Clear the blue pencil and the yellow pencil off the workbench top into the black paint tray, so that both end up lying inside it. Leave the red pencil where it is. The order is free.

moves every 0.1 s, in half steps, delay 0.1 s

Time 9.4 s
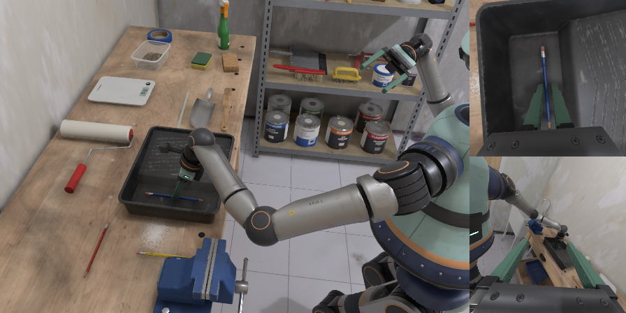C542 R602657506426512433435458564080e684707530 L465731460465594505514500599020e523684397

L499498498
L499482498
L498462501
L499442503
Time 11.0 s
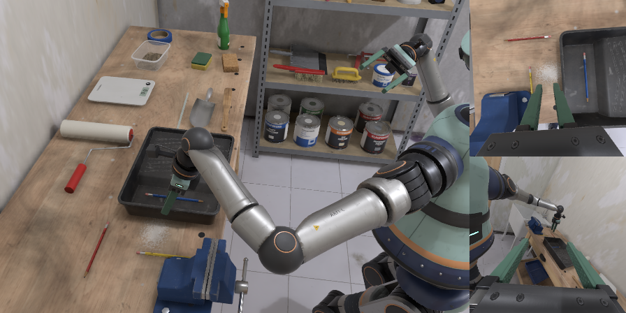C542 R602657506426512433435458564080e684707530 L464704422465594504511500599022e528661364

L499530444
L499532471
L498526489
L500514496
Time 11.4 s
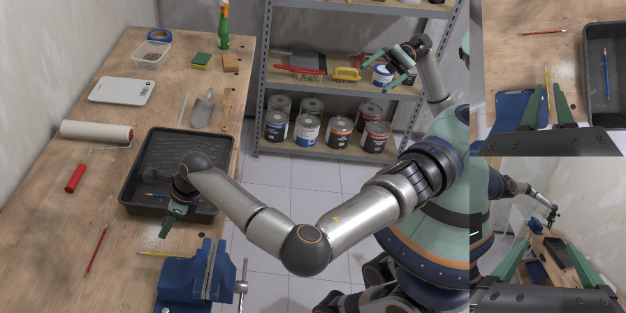C542 R602657506426512433435458564080e684707530 L464709410465594504510500600022e535649356

hold
hold
hold
hold
L497510502500500500511
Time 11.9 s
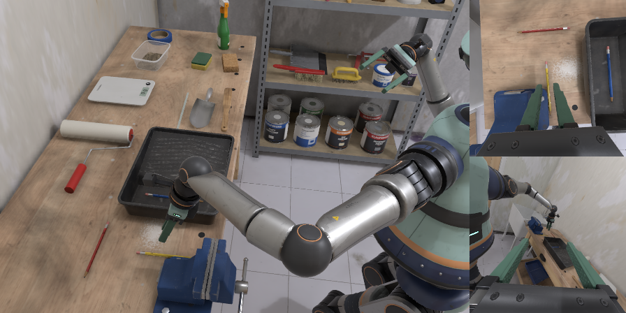C542 R602657506426512433435458564080e684707530 L464711409465594504510500600022e535649356

L490524503
L485536502
L482544501
L482554501
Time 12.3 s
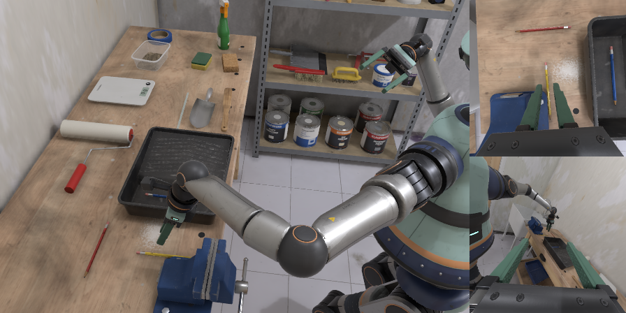C542 R602657506426512434435458564080e684707530 L462716410465594504510500600022e533651357

L480560502500502500500
L482554501
L487544501
L491530501
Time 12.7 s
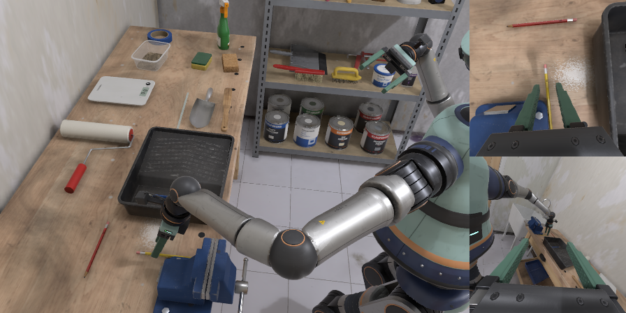C542 R602657506426512434435458564080e684707530 L458728410466594504511500599033e531658360

L496520500
L498512501
hold
hold
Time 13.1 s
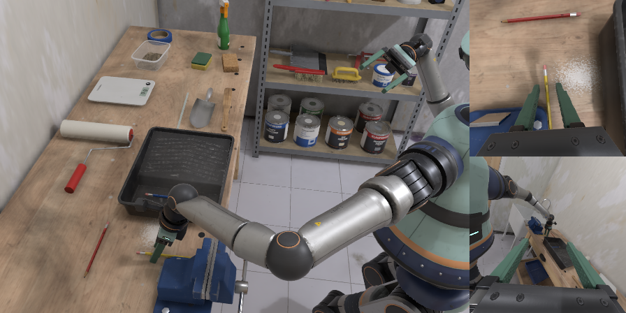C542 R602657506426512434435458564080e684707530 L457733410465594504511500599033e530661362

hold
L500502500500500500467
hold
hold
L499502503
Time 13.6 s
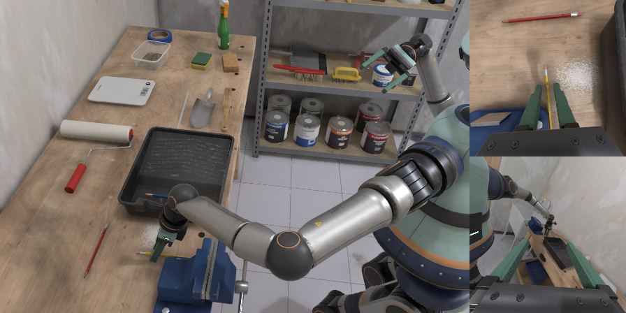C542 R602657506426512434435458564080e684707530 L457733410465594503511500599019e530661362

hold
hold
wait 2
L500494500
L500476500
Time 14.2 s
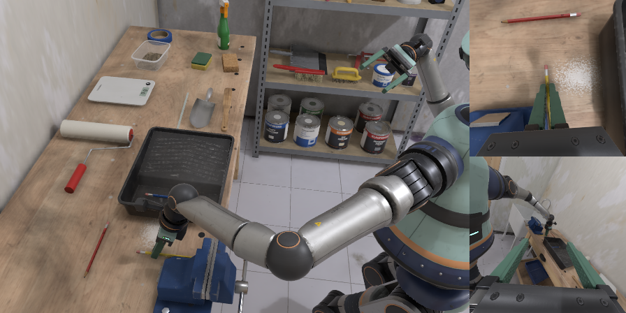C542 R602657506426512433435458564080e684707530 L457733410465594504511500599006e530661362

L500452500
L500430500
L499414503
L501406509
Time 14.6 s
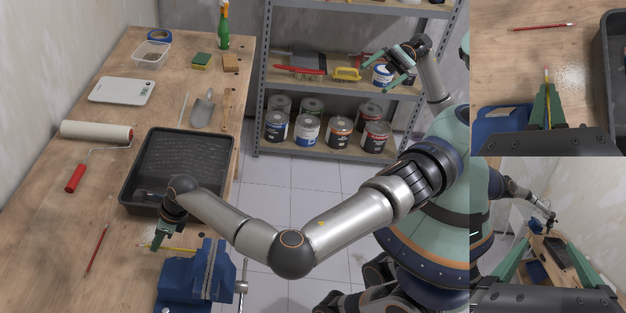C542 R602657506426512433435458564080e684707530 L457723411465594504511500599006e531658361

L500416531499502498500
L494438560
L491466582
L490488597500502500500
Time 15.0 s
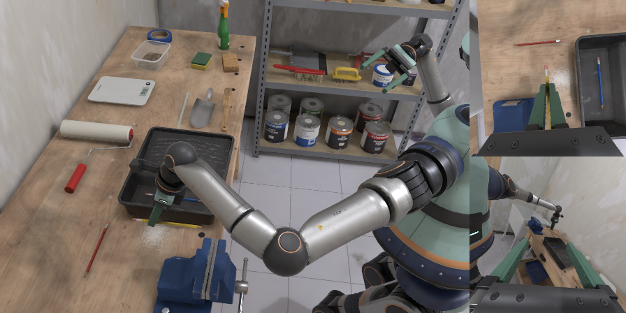C542 R602657506426512434435458564080e684707530 L456705417466594504512500599006e527664366

L491500601
L490506604
L489512595
L492520580500502500500
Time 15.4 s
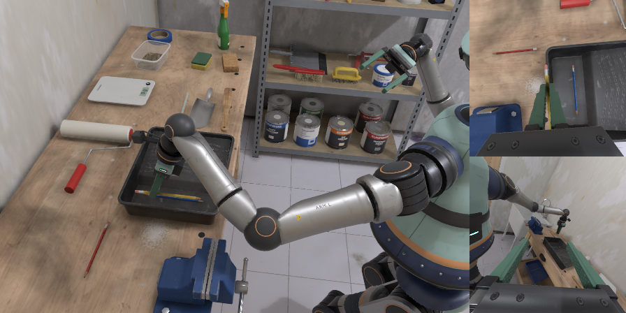C542 R602657506426512434435458564080e684707530 L454703440466594505513500599006e521672388

L495524557
L495528531
L497522511
hold
